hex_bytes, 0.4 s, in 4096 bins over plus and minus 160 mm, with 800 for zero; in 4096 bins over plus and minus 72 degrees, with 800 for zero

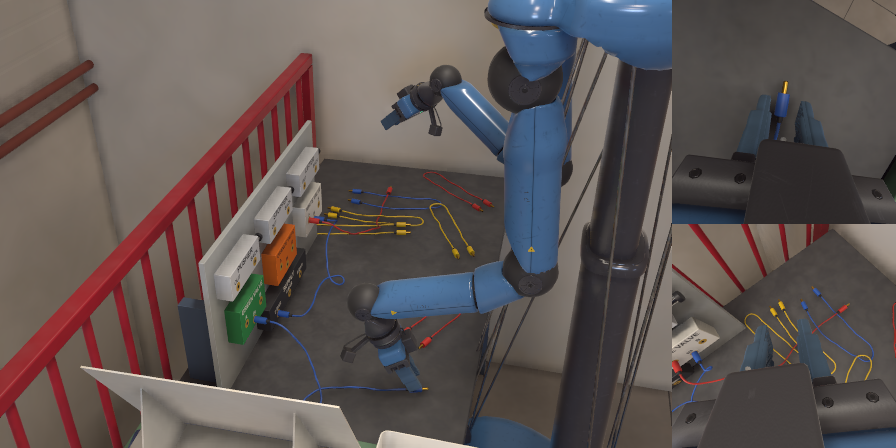R 119 821 1818, -53 67 52, 70 0 72, 28. L 126 1118 1185, 42 91 0, 0 0 -100, 28. Base. Camera 1157, -2 53 85, 100 3 0

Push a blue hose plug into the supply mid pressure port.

800800800800800800B3979E80B8CF7FE802804B3B800800800
